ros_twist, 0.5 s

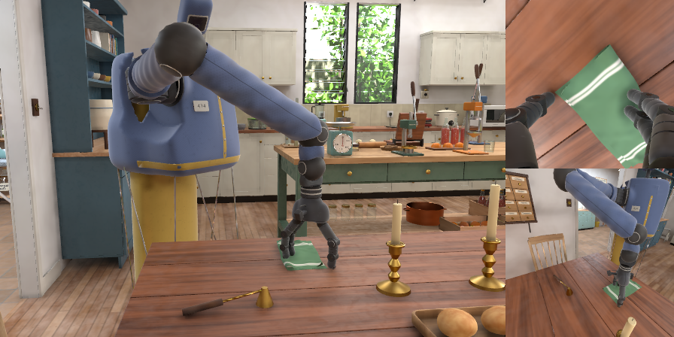R 699 -155 21, 0 0 -100, -100 -2 0, 119, tips 0 -70 177, 15 72 178, -15 72 178. Camera 1308 -1169 464, -62 77 -16, 78 63 0

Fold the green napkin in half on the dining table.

twist: {linear: {x: 0.006, y: 0.001, z: 0.033}, angular: {x: -0.01, y: 0.01, z: 0.00}}
gripper: {position: 0.113}
thumb: {thumb_x: 0.000, thumb_y: 0.000, thumb_z: 0.000}
index: {index_x: 0.000, index_y: -0.004, index_z: -0.001}
middle: {middle_x: 0.000, middle_y: 0.004, middle_z: -0.001}
